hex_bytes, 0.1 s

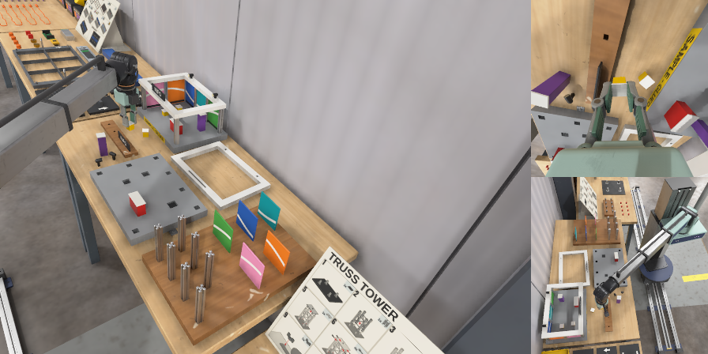R -416 746 1201, 0 100 0, 55 0 83, 24. Base. Camera 805, 9 61 78, 99 -15 0

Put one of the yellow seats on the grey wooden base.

71177C7EC7FE80285DD7E800800800
